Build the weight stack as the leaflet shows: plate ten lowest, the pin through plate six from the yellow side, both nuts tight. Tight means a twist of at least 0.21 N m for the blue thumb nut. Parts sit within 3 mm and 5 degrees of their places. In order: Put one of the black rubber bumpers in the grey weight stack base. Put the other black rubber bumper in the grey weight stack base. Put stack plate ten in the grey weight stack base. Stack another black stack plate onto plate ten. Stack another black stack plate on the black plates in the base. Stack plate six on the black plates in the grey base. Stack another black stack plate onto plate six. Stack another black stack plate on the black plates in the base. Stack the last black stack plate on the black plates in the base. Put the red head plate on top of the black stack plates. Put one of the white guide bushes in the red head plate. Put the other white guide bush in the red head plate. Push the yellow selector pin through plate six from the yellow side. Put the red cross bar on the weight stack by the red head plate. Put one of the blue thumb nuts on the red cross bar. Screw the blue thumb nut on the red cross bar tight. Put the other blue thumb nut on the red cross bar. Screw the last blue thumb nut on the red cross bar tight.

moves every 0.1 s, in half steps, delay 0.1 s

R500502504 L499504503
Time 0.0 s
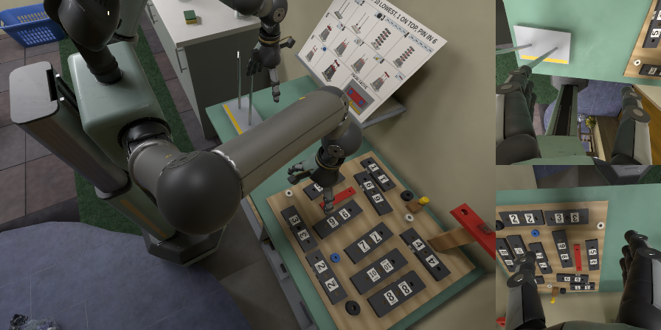C560 R550652319500600500452500588126t500425645i523574647m500574647r477574647e489567279 L517636408501600500549500413126t500576645i523426647m500426647r477426647e440557437

R497512502 L501498502497502499500
R489530502 L503492501493502500500
R481556500 L504480500486506499500
R471582494 L505468497477510497500
R464602491 L505450497469512495500
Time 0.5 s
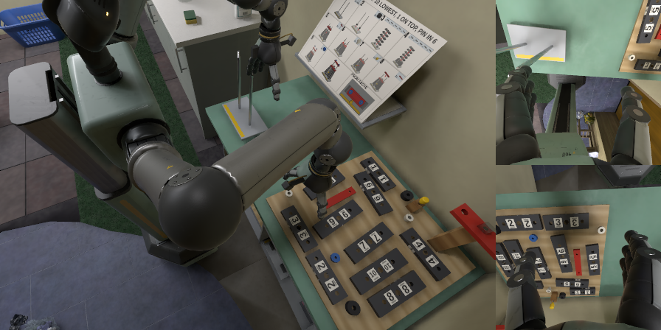C560 R546663318500600500452500588126t500425645i523574647m500574647r477574647e491572274 L518631407502599490545490411126t500576645i523426647m500426647r477426647e439557442

R461612489 L504434502459516494500
R462616490 L504422519450518490500
R464614491 L505412539445518486500
R466602497 L504414565441518484500
R470584504 L501422588439516481500
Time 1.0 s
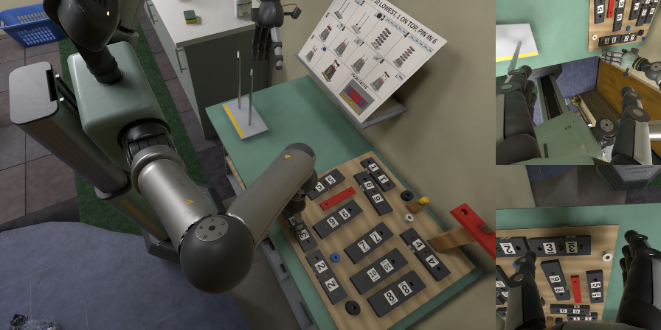C560 R536692314500600500452500588126t500425645i523574647m500574647r477574647e495589264 L519609413507584447528447420126t500576645i523426647m500426647r477426647e432563469

R478536522 L497442604442510481500
R487482540 L496462617447504483500
R498438555500500500500 L493488621456500485500
R505414562 L491508625460496487500
R510402564 L489528621463494489500
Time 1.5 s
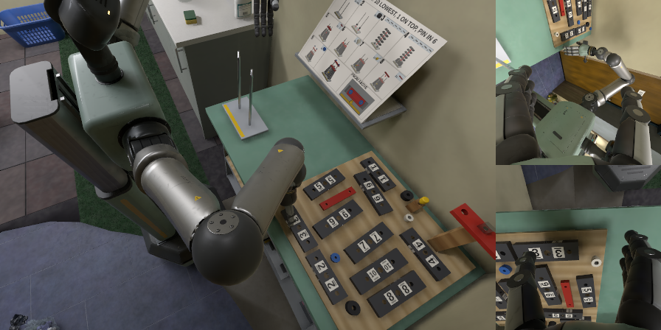C560 R533686325500600500452500588126t500425645i523574647m500574647r477574647e497583270 L517600442517551416514414451126t500576645i523426647m500426647r477426647e420584497

R514398566 L488544619467492492500
R516404565 L483558611472490496500
R517410562 L480570606476488498500
R513426553 L477582598479486501500
R509448539 L475588587480486502500
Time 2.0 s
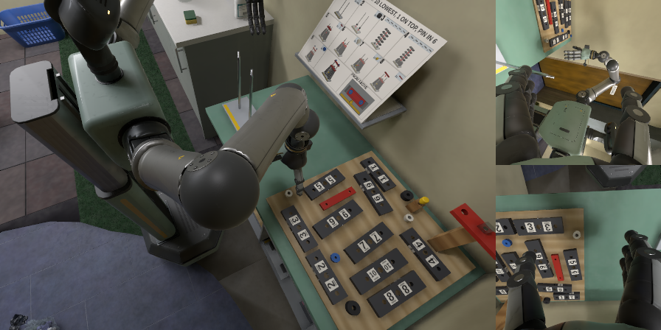C560 R536660341500600500452500588126t500425645i523574647m500574647r477574647e495568283 L511615472528528408513404475126t500576645i523426647m500426647r477426647e408605511

R508474521 L472596578483486506500
R505492509 L469604572485486507500
L466606565487488510500
L462608558488488512500
L458612551491488512500
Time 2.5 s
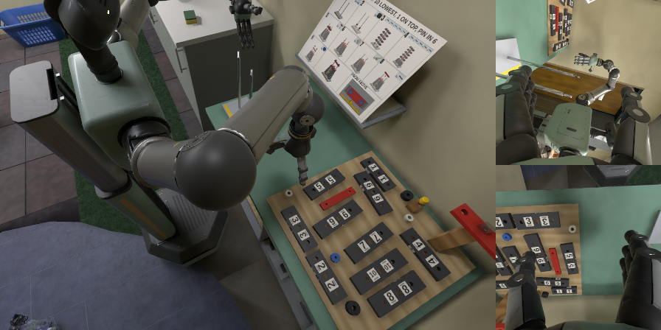C560 R537656344500600500452500588126t500425645i523574647m500574647r477574647e494566285 L502642489538518409522403491126t500576645i523426647m500426647r477426647e397621515

L454618544492488514500
L453618535491488517500
L452618529492488519500
L451612523494490518500
L445616517495492519500
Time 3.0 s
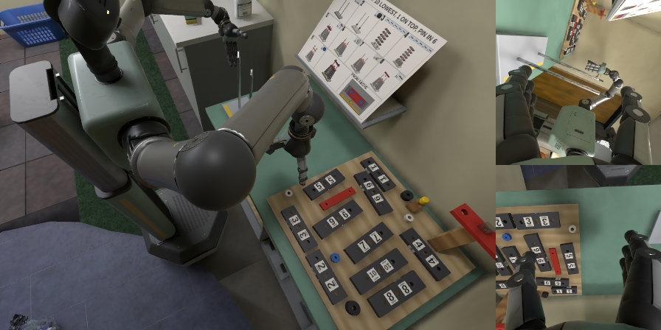C560 R537656344500600500452500588126t500425645i523574647m500574647r477574647e494566286 L488672497545518413537407501126t500576645i523426647m500426647r477426647e387631515

L443614511495492519500
L443612506496492521500
L440610501496494521500
L435610497497494523500
L432612492498494524500
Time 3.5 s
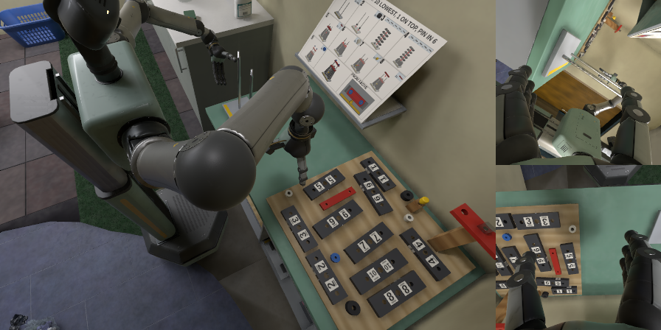C560 R537656344500600500452500588126t500425645i523574647m500574647r477574647e494566286 L471702498547523415554416507126t500576645i523426647m500426647r477426647e381637514

L432610487498496524500
L430606484499496522500
L429602482499498522500
L426602477500498523500
L425600475501498525500
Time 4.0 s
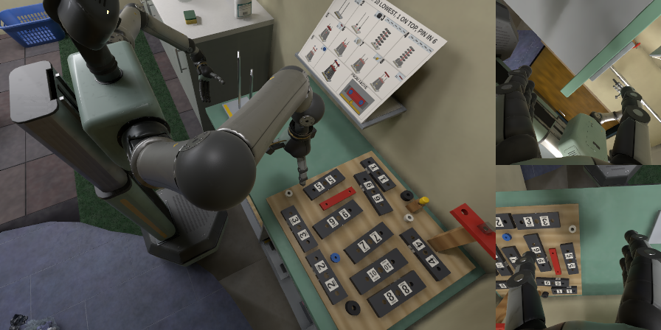C560 R537656344500600500452500588126t500425645i523574647m500574647r477574647e494566286 L451730492544532416570430510126t500576645i523426647m500426647r477426647e378643513

L422598472501498525500
L423594469500500523500
L422594468502500522500
L418594465503500524500
L417592463503500524500
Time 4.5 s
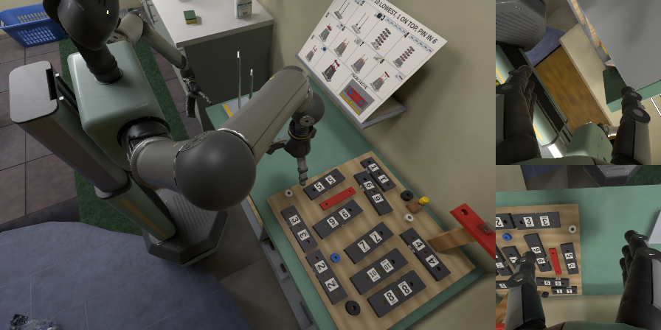C560 R537656344500600500452500588126t500425645i523574647m500574647r477574647e494566286 L429754482536541417584447510126t500576645i523426647m500426647r477426647e377651511

L419590462504502523500
L420588460506502522500
L418590456506502522500
L419590458508502521500
L420588457510502520500
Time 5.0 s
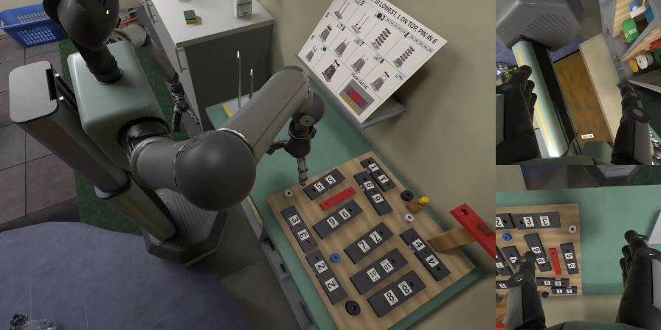C560 R537656344500600500452500588126t500425645i523574647m500574647r477574647e494566286 L406778470525551418593464507126t500576645i523426647m500426647r477426647e377662507

L423590458511502519500
L424594455511502519500
L427596456514500520500
L430594458518500517500
L434598460519500516500
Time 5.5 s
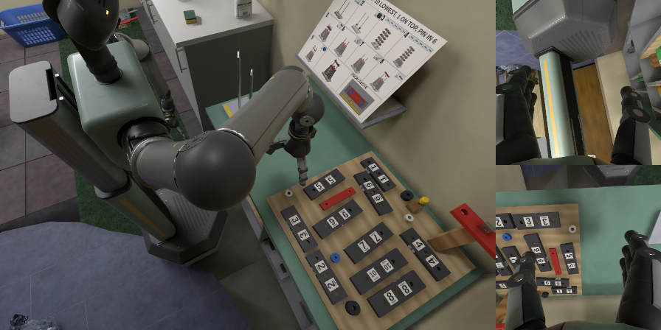C560 R537656344500600500452500588126t500425645i523574647m500574647r477574647e494566286 L386802458515564424598480502126t500576645i523426647m500426647r477426647e376676499

L437606461524498516500
L441610463529496517500
L444612469532492518500
L445612475536488518500
L443614478543486521500
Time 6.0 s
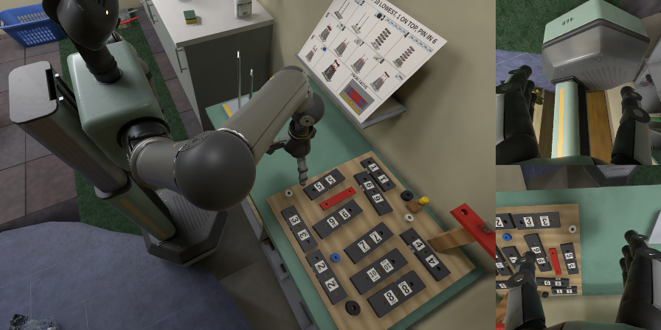C560 R537656344500600500452500588126t500425645i523574647m500574647r477574647e495566286 L370830449506583444600495504126t500576645i523426647m500426647r477426647e373694481

L456586485536488518500
L481540495
hold
hold
hold
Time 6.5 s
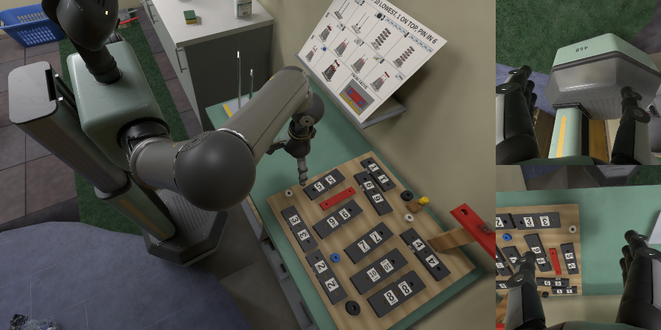C560 R537656344500600500452500588126t500425645i523574647m500574647r477574647e495566286 L364841447502591458600502509126t500576645i523426647m500426647r477426647e372700472

hold
hold
R500504504
hold
hold
R502502503 L494512501504498502500
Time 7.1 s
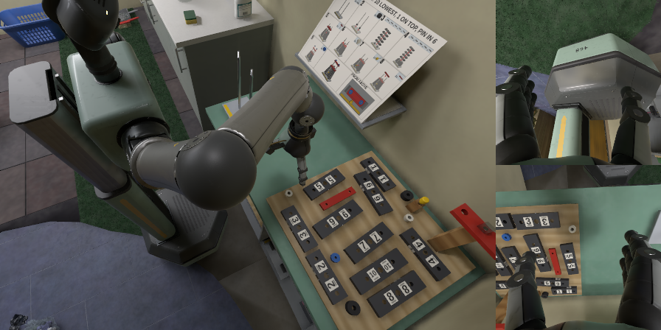C560 R537657344500600500452500588126t500425645i523574647m500574647r477574647e495566286 L364841447502591458600502509126t500576645i523426647m500426647r477426647e372700472

L467540496520490514500
L443568490535482523500
L443564487535482523500
L456544494526486517500
L477524500515492510500
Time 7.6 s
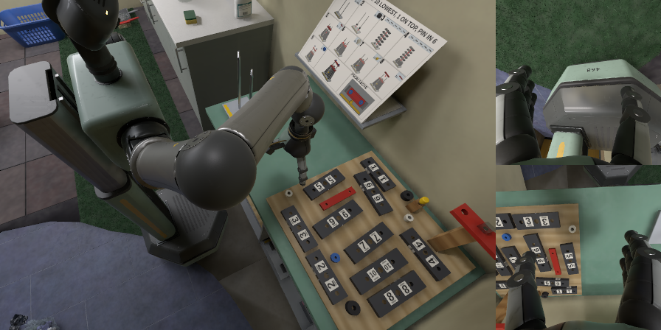C560 R537657344500600500452500588126t500425645i523574647m500574647r477574647e495566286 L352852446491598480596513523126t500576645i523426647m500426647r477426647e371708456

L491514501
R501502506
hold
hold
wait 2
R503502501
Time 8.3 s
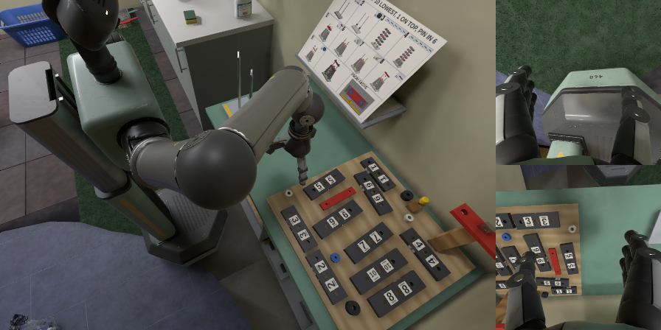C560 R537657344500600500452500588126t500425645i523574647m500574647r477574647e495566286 L351852445490598482596514525126t500576645i523426647m500426647r477426647e371708454

R503500498500502500500
R501498495503504501500
R502498492503506501500
R503498486504506500500e479504473
R505496485504506500500
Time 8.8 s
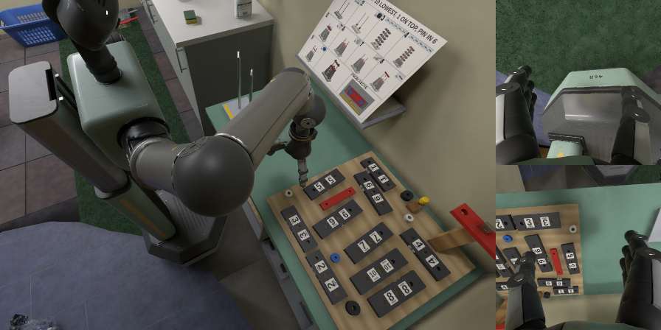C560 R538656342500600502455498589126t500425645i523574647m500574647r477574647e493567283 L351852445490598482596514525126t500576645i523426647m500426647r477426647e371708454

R503496482506508499500
R502498480506510499500
R501498478509510499500e473518455
R503498477510510501500e470518455
R501498478510510501500e471524452
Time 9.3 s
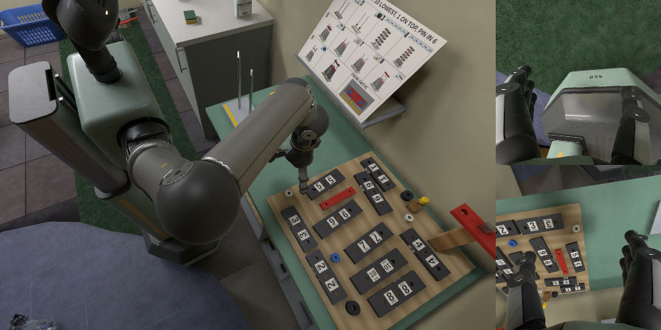C560 R538654336501600510462492592126t500425645i523574647m500574647r477574647e488570274 L351852446490598482596514525126t500576645i523426647m500426647r477426647e372708454

R499502479512510500500e470530450 L500508500500500500500
R498504480513512502500e471536448
R496506481514510503500e472540449
R494508487515510502500e473544451
R493512492516508504500
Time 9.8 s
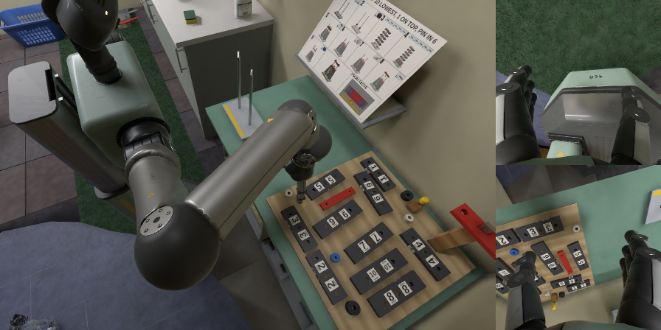C560 R537655329501598522471479593126t500425645i523574647m500574647r477574647e482579262 L352852445490598482596514525126t500576645i523426647m500426647r477426647e371708455

R491514496518506506500
R492516502518506506500
R490516511519504505500
R490518518519502505500e488564465
R489518525520500506500e497568472
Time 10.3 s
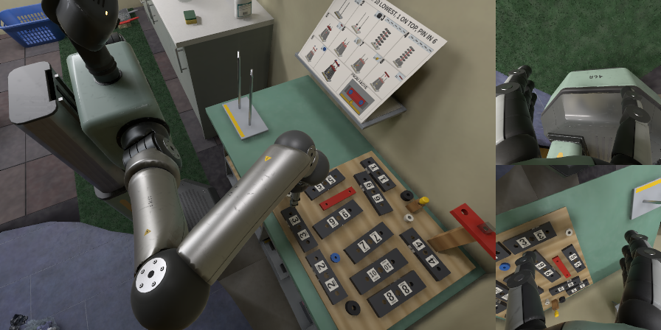C560 R534658329498592539478461589126t500425645i523574647m500574647r477574647e480595252 L352852445490598482596514525126t500576645i523426647m500426647r477426647e371708454

R487518533519496508500e503564477
R485516542519494508500e503558482
R484514547519492508500e507556489
R484512554518488506500e516556495
R482508560518486506500e520548502 L499508503
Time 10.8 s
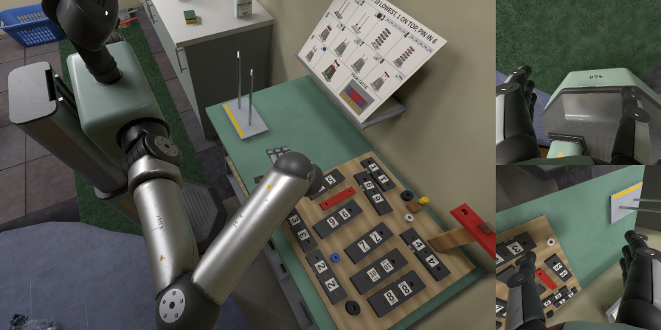C560 R529662339490583555477444580126t500425645i523574647m500574647r477574647e486614249 L351852445490598482596514525126t500576645i523426647m500426647r477426647e371708455

R480506563515484505500e524540504
R476502566514482503500e528534511
R475500567511480503500e531528516
R473496568508480502500e534522522
R469496568507478500500e536518525
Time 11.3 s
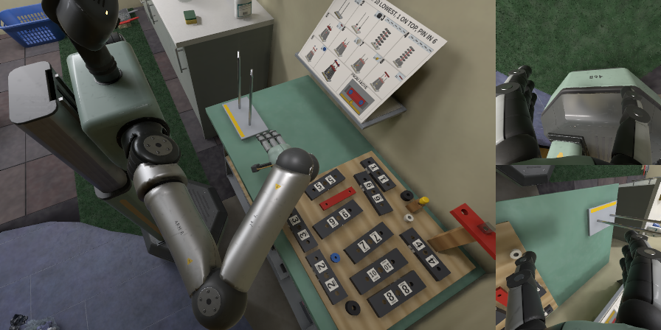C560 R523662356477575562467434567126t500425645i523574647m500574647r477574647e498626255 L351852445490598482596514525126t500576645i523426647m500426647r477426647e371708454

R468492566506476499500e537508527
R466492560502476496500e537498531
R466490556500476496500e539486535 Le494494518
R465492551497476495500e534480538
R467492546495476491500e533476539
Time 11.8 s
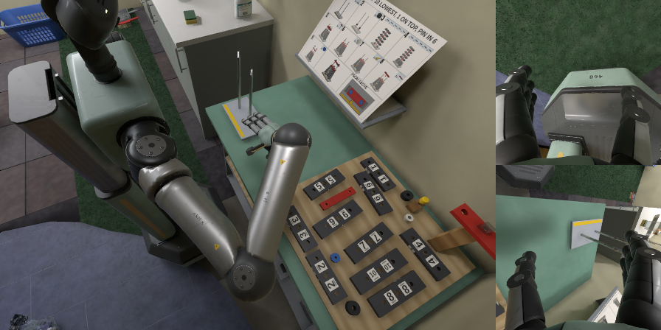C560 R513660371466574558451433556126t500425645i523574647m500574647r477574647e511625267 L351852445490598482596514525126t500576645i523426647m500426647r477426647e371708454

R466494541492476491500e533468539
R470496535489478490500e527456537
R473498528488480488500e521452534
R478498522487482487500e516450530
R483500518486484485500e511448533
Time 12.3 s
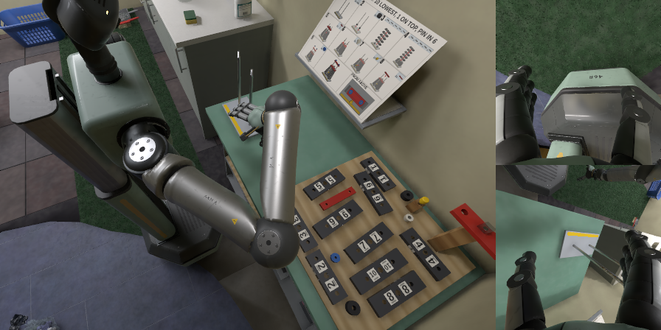C560 R504658380463582543434444550126t500425645i523574647m500574647r477574647e520614280 L352852445490598482596514525126t500576645i523426647m500426647r477426647e371708454

R486500511485484483500e505444532
R490502506484486484500e501444525
R493500504484490484500e496442524
R497500499485492483500e489442521
R502500496485492483500e485442518
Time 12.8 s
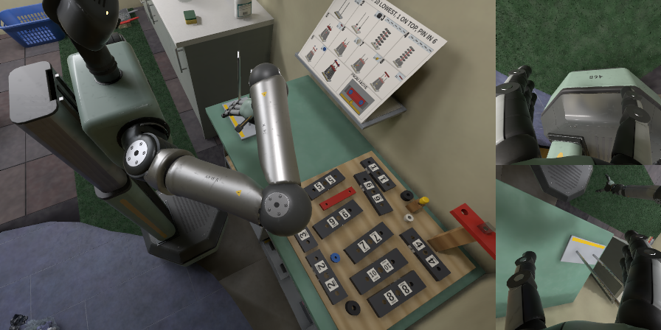C560 R501658381471592527421461548126t500425645i523574647m500574647r477574647e521598290 L351853446490598482596514525126t500576645i523426647m500426647r477426647e371708455

R506500494484494484500e483444515
R508500493484496484500e482448513
R508498490486496485500e479452508
R510498489486498485500e477454504
R512498488487500487500e476458503
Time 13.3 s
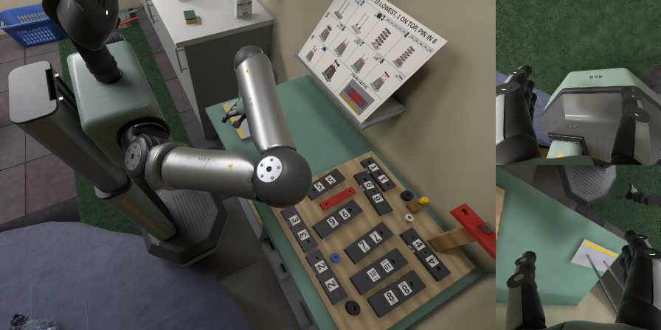C560 R503657378485598513414480547126t500425645i523574647m500574647r477574647e517584297 L351852445490598482596514525126t500576645i523426647m500426647r477426647e371708454

R511496491488500488500e475462501
R511496491490500487500e476466498
R511496491491500489500e477470497
R511496491492500491500e478476495
R509498492493502492500e481480492
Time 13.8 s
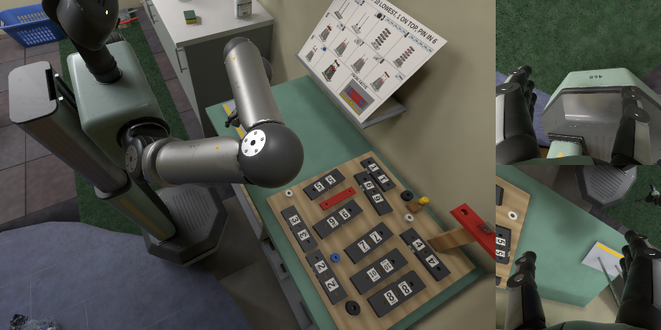C560 R506655374495600504413494549126t500425645i523574647m500574647r477574647e512575300 L351852445490598482596514525126t500576645i523426647m500426647r477426647e371708454

R509498495494502494500e483484491
R506498499495500496500e485486490
R504500500498500497500
hold
hold
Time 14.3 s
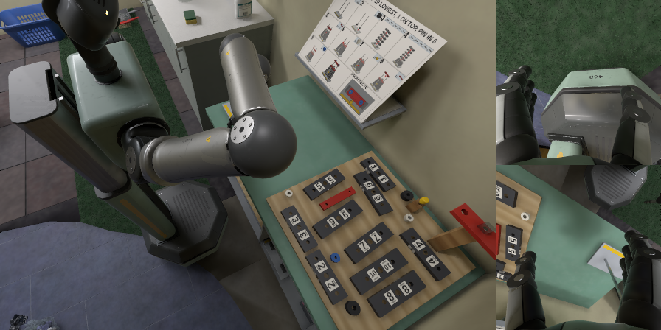C560 R508654372500600501413500550126t500425645i523574647m500574647r477574647e510572301 L351853445490598482596514525126t500576645i523426647m500426647r477426647e371708454

hold
Ri500504499r500504499
Ri500512494r500512494
Ri500518490r500518490
Ri500517490r500517490
Ri500514491r500514491
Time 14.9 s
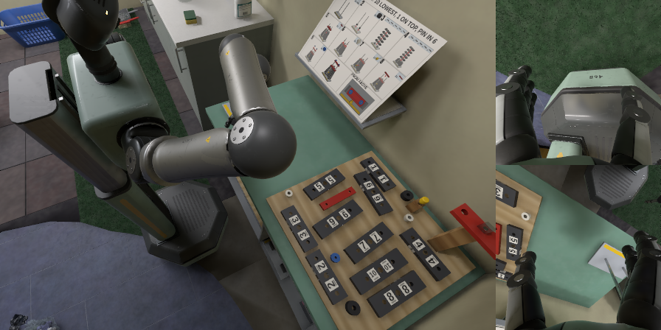C560 R508654372500600501413500550126t500425645i523590639m500574647r477590639e510572301 L351852445490598482596514525126t500576645i523426647m500426647r477426647e371708454

Ri500511492r500511492
Ri500509493r500509493
hold
hold
R501496502e496494489 L499500503e494488513
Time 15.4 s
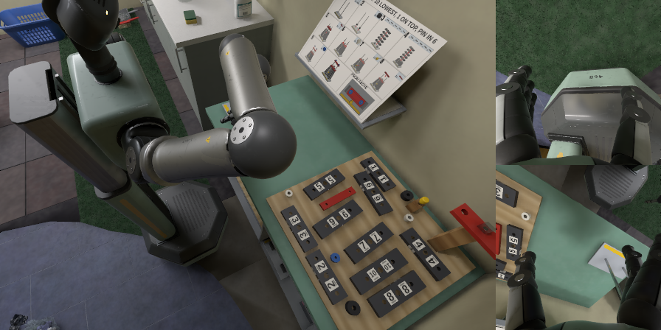C560 R508654372500600501413500550126t500424645i523603629m500574647r477603629e510572301 L351852445490598482596514525126t500576645i523426647m500426647r477426647e371708454

R501484502e496482489 L499488503e494476513
R500468504e496468489 L499474503e495460515
R500456504e494458487 L500462500e491448528
R502450503e492456486 L501454502e489442539
R502454503e493458485 L501458502e492446526
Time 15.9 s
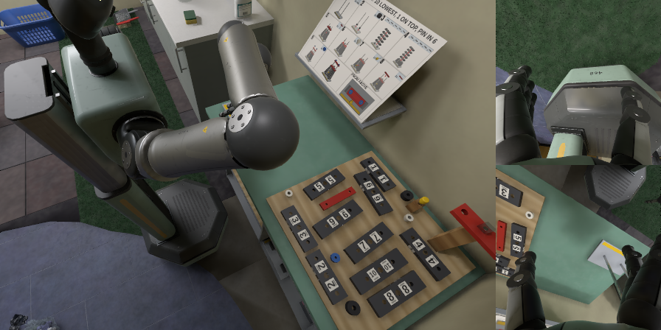C560 R508644372500600500413500550126t500424645i523603629m500574647r477603629e509563301 L351843445490598482596514525126t500576645i523426647m500426647r477426647e370698458

R500460504e494458487 L498462501e495450515
R499464503e497460488 L499466498e497456507
R501462502e497460488 L498466501e497454507
R502462503e496460486 L498466501e495454508
R502460503e494460487 L498464501e494452513
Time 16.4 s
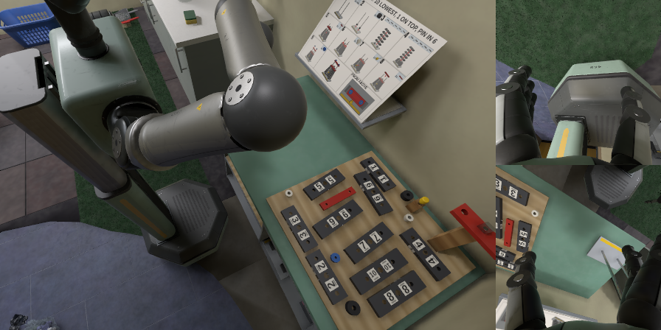C560 R508633372500600500413500550126t500424645i523603629m500574647r477603629e509552301 L351831445490598482596514525126t500576645i523426647m500426647r477426647e370687458

R500464504e497462488 L501470502e497456502
R500478504e500470488 L501484502e504472479
L500496500e502486485
Le498492504
hold
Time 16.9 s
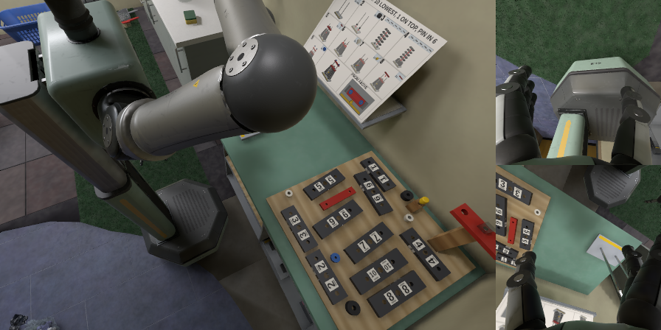C560 R508628372500600501413500550126t500424645i523603629m500574647r477603629e510545301 L351826445490598482596514525126t500576645i523426647m500426647r477426647e371681454

hold
hold
B499500502
L499508503 B496498514
B492495531
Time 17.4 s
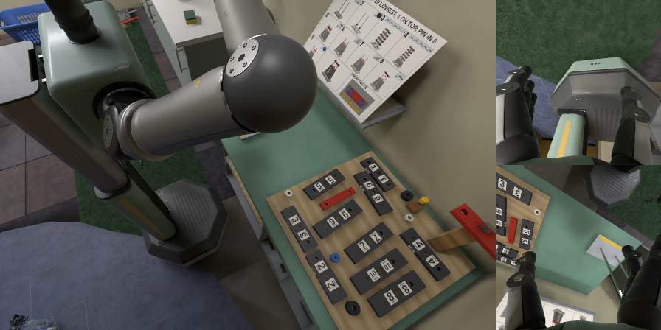C560 R507628373500600501412500548126t500424645i523603629m500574647r477603629e510545302 L350826444490598482595514526126t500576645i523426647m500426647r477426647e370681453

R499502503 B488492547
B485490555
B483489556
B486491547
L499512503 B491493532
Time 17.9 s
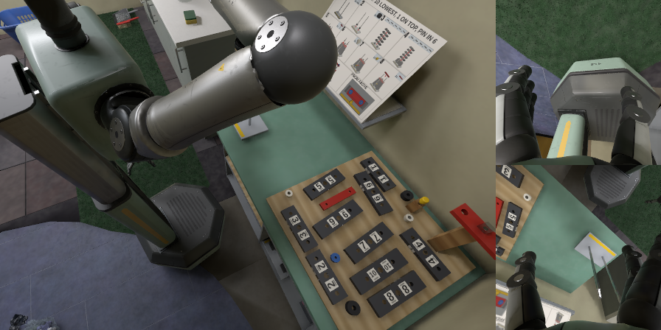C560 R501628385500600501405500531126t500424645i523603629m500574647r477603629e517545317 L333825425494598481589514543126t500576645i523426647m500426647r477426647e351681438

L498514504 B496497514
L498516504
L496516505
hold
hold
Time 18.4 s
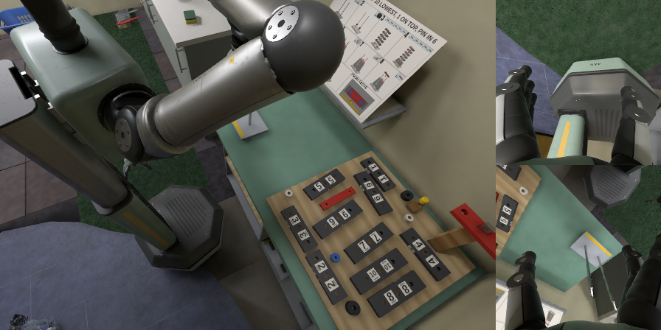C560 R500628387500600500404500529126t500424645i523603629m500574647r477603629e517544319 L331826423494598480588514546126t500576645i523426647m500426647r477426647e350682433

R501504502 L497512502
R511514498t500504500m500496500e501508462
R525528494500498500500t500507500m500493500e499508456
R547548486500496500500t500510500m500490500e511526449
R567566479500494500500t500511500m500490500e524548443
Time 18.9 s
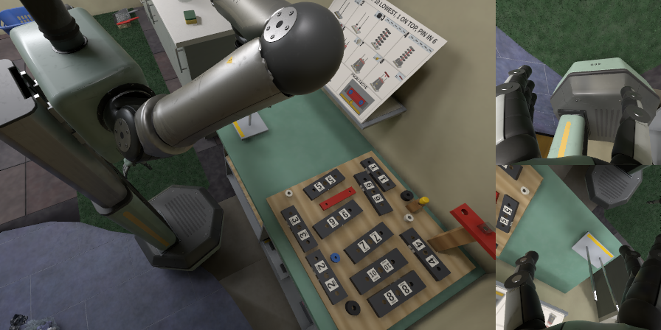C560 R505633384500600501404500527118t500431645i523603629m500566647r477603629e518546317 L331826423494598480588514546126t500576645i523426647m500426647r477426647e350682433

R577576472500494500500t500509500m500490500e530560442
R580582470500494500500t500508499m500490499e532568441
R580582470499494498500t500506499m500489499e531572444
R579582469499492498500t500506500m500489500e524570443
R583582467501492497500t500507500m500489500e517564443
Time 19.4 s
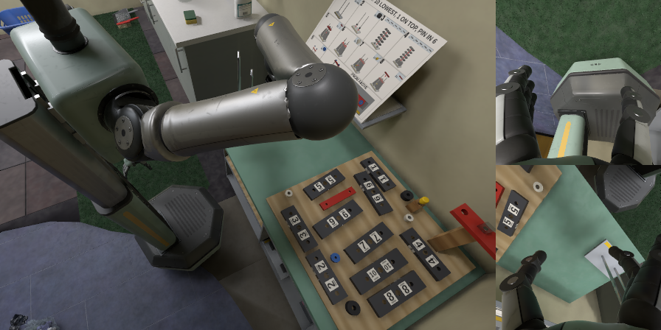C560 R526655375499600500402499521090t500443645i523603629m500550646r477603629e526561309 L331826423494598480588514546126t500576645i523426647m500426647r477426647e350682433

R584582466501494497500t500508500m500489500e514564445
R583580464499494498500t500508500m500488500e515574447
R581576460500494500500t500509499m500495500e510576447
R581570456502494499500t500509499m500495500e503568447
R580564450501494497500t500509500m500496500e499562447
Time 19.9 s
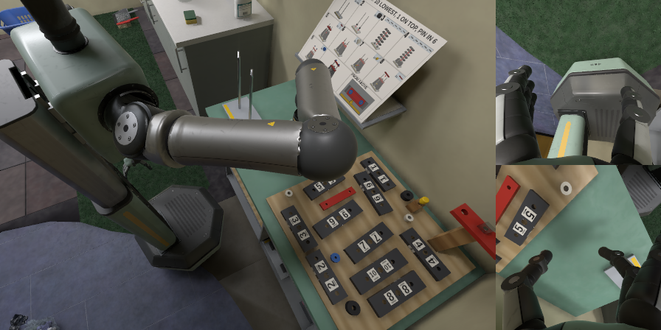C560 R549676364499600501401499515067t500453645i523603629m500538646r477603629e531577302 L331826423494598480588514546126t500576645i523426647m500426647r477426647e350682433

R580558443499494498500t500509500e495562445
R577552435499494498500t500505500e492554451
R577548426499494498500t500505500e487546447
R569540421501494497500t500501500e483540449
R562536413501494497500t500504500i500499501m500493499r500499501e482534455
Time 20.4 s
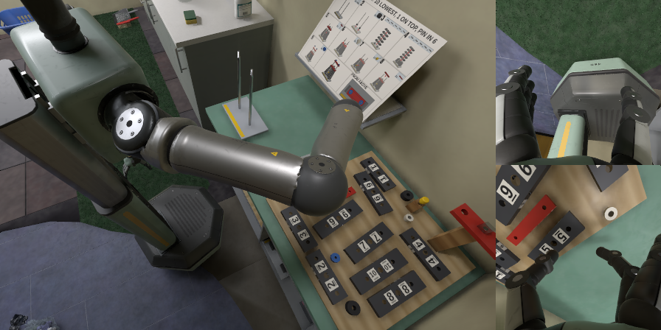C560 R569689344499600500400499509056t500461645i523603629m500534647r477603629e530590292 L331826423494598480588514546126t500576645i523426647m500426647r477426647e350682432

R559532408499494498500t500501500i500499500m500499500r500499500e482534455
R552526404499494498500t500502500i500499500m500499500r500499500
R548524397499492498500t500502500i500501499m500503500r500501499
R543522393499492498500m500502500
R537520391499494498500
